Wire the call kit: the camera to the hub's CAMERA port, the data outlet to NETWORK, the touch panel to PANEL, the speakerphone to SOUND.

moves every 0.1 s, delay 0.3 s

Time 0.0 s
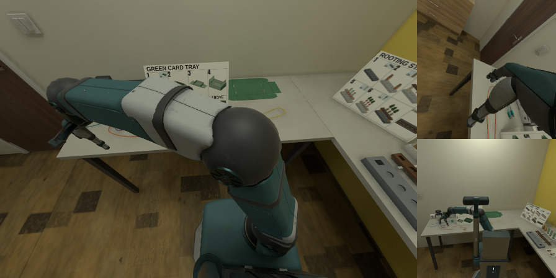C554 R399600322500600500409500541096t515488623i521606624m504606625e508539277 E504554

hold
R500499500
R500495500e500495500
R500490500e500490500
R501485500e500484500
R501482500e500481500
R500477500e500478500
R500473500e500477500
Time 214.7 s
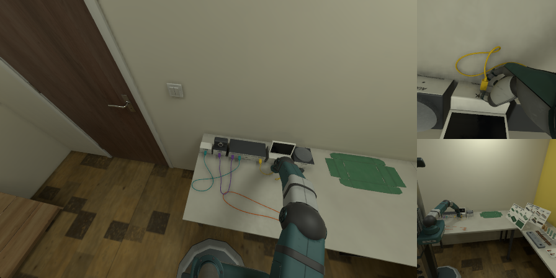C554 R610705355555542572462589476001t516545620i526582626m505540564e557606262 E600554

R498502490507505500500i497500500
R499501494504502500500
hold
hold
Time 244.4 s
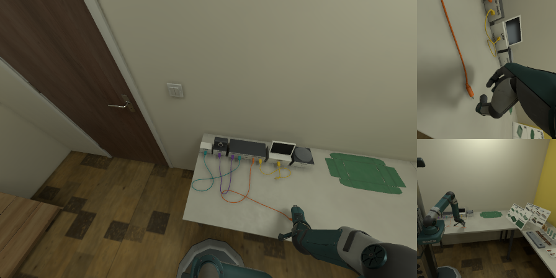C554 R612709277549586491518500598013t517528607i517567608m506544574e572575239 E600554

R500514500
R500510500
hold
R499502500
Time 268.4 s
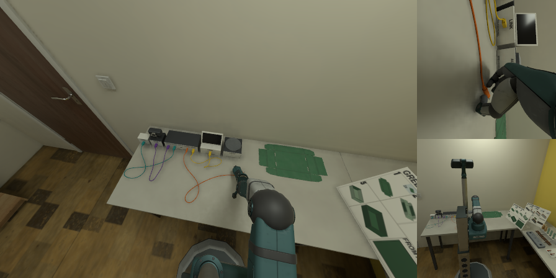C554 R551720342550583525455500589012t517527606i517566607m507543574e534594267 E600554

R500500499
hold
hold
Rt500502500i500498500
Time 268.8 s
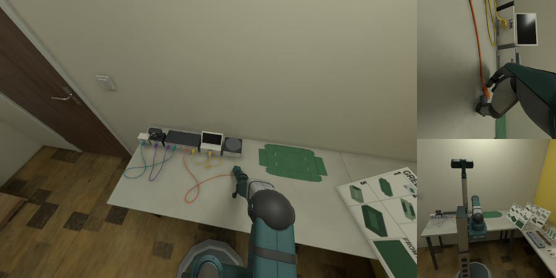C554 R551720342550583525455500589013t517527606i517566607m507543574e534594267 E600554

Rt500505500i500495500
hold
Ri500495500
Ri500495500
Rt500501500
Rt500502500i500495500
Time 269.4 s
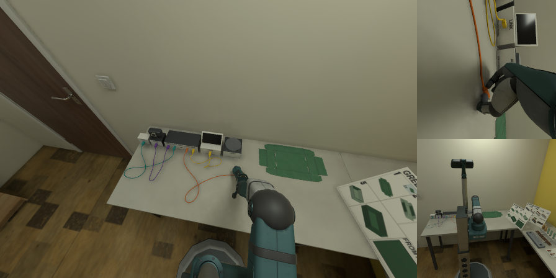C554 R551720342550583525455500589006t517531606i518562607m507543574e534594267 E600554

Rt500503500i500495500
Rt500504500
Rt501500499i500499499
Rt501502498i501498498m500500498
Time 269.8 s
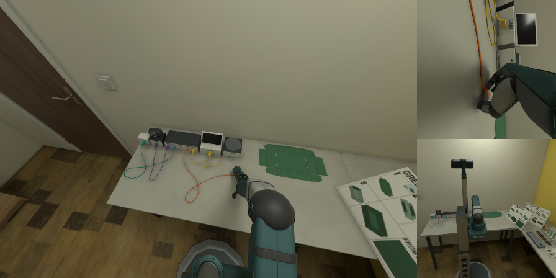C554 R551720342550583525455500589002t517533606i518558608m507543574e534594267 E600554

Rt501505497i501495497m500500497
R500501500i501496498m500500497
Ri501494498m500500497
Rm500500497
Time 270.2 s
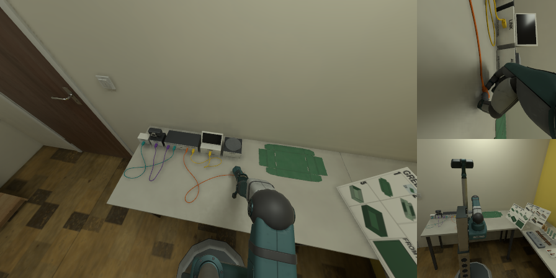C554 R551720342550583525455500589001t518534606i519557607m507543573e534594267 E600554

R500502500m500500497
Rm500500497
R500501499
Rm500500497
hold
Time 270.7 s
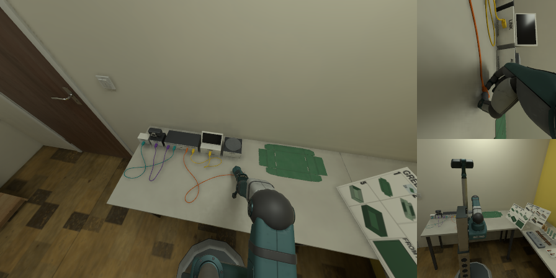C554 R551720342550583525455500589001t518534606i519557608m507543569e534594267 E600554

Rm500500497
hold
hold
Rm500501499
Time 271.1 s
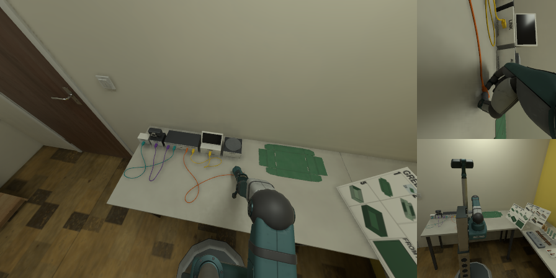C554 R551719342550583525455500589001t518534606i519557608m507543566e534594267 E600554

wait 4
R500498500t500506497i501493496m500501500
R500495499t501509496i502491495
R500490500500499499500t501508496i502492495
R499487501499498498500t500505498i500495497m500500499
R495488504496493495500t500503498i499496497
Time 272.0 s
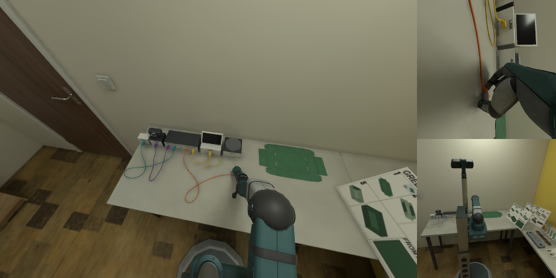C554 R551719342550583525455500589002t518534606i519557608m507545563e534594267 E600554

R490493507493488491500
R486495510491484488500
R484497511489481487500
R483497511489479486500
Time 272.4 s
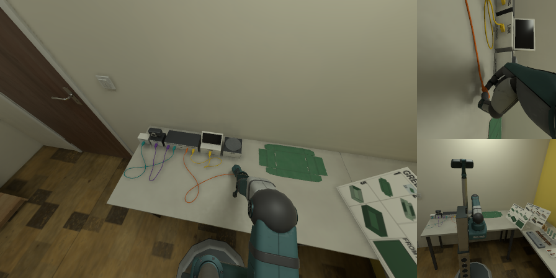C554 R549715343553581525450506586002t518534606i518557608m507545562e533590266 E600554

R483497511489478486500t500504498i501494497
R483497511489478487500t500505497i501493496
R485497511490478487500t501507497i502492496
R485496512490478488500i502491495
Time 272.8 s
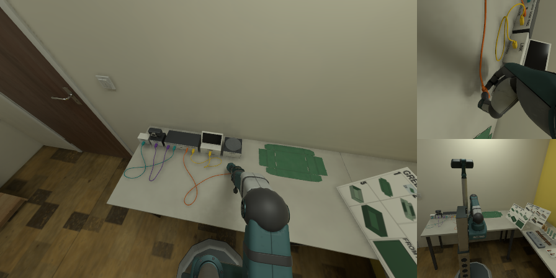C554 R544713347560574529432529567002t518534606i518557608m507545562e529590266 E600554

R485496513490478488500t501509496
R486498514491479489500i501490494
R488500515492481491500t501510495
R493502515495488495500
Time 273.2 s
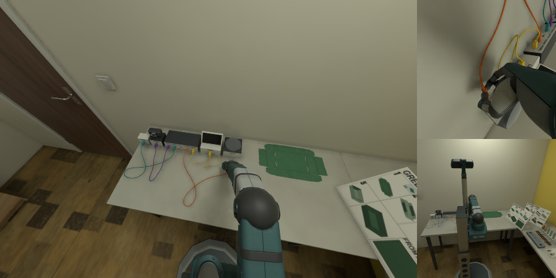C554 R537712352563568538422550538001t518534606i519557608m507545562e525592267 E600554

R497504513497494498500
R499504507
R500501503t501509496i502491495
R500500500501500500500t500506498i501494497
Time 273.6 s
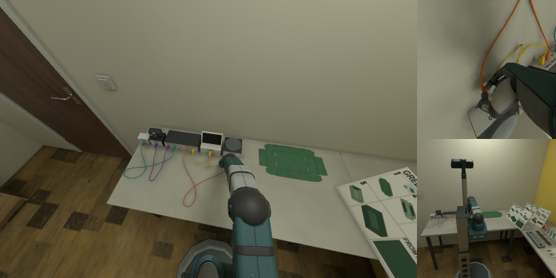C554 R533712359560565546422561515002t518534606i518557608m507545562e522597269 E600554

Rt500505498
hold
hold
R501499501499500500500
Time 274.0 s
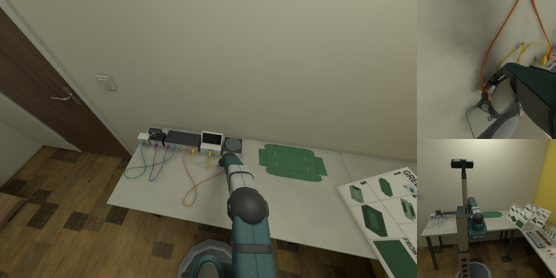C554 R533713360560565546423562514002t518534607i518557608m507545562e522600269 E600554

R502499502
R502499503498501501500
R503499504497502501500
R503498505497502501500
R504498505497502501500
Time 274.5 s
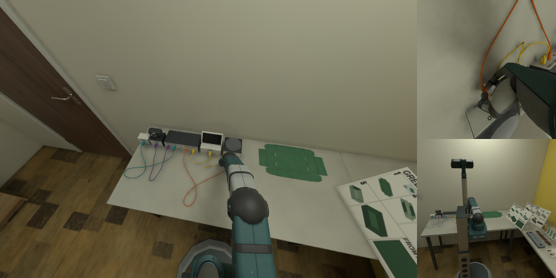C554 R534713360560565546423562513002t518534607i518557608m507545562e522600269 E600554

R503499505
R502499506499501500500
R501500505
R501500504
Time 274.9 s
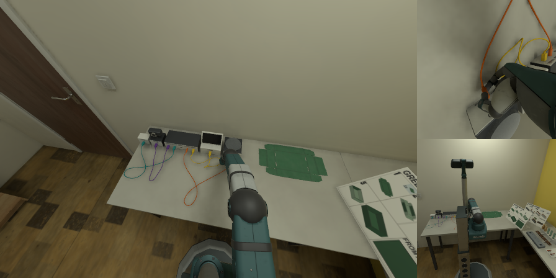C554 R535712362561568541422562513002t518534607i518557608m507545562e523603270 E600554

R501499503
R501499502
R501499502
R501500503
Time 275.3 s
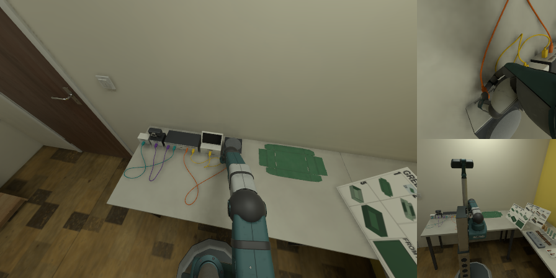C554 R535712364561568540422562513002t518534607i518557608m507545562e523606270 E600554

R500500503
R500500503
R501499503
R501500504
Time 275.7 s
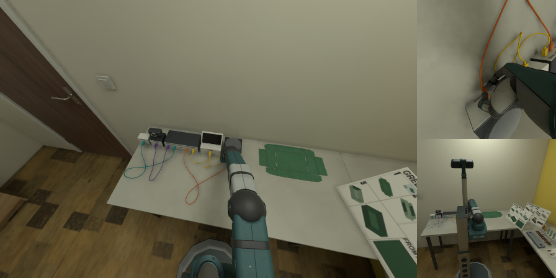C554 R536712365561568540422562513002t517534607i518557608m507545562e523607270 E600554

R501500504t500507497i502493496
R501499504t500508496i502492495
Rt500509496i502491495
Rt500510495i501490494
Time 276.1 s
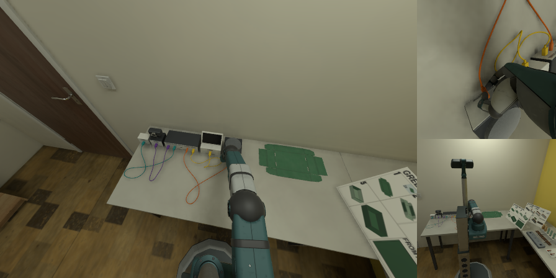C554 R536712366561568540422562513002t518534607i518557608m507545562e523609271 E600554

hold
hold
R500500502
R499500502
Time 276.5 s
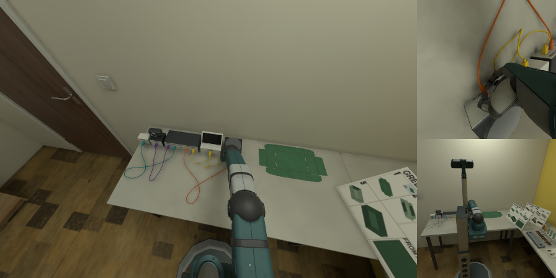C554 R536712367561568540422562513001t518534607i520556608m507545562e524610271 E600554

R499500502
R499500503
hold
R499499503
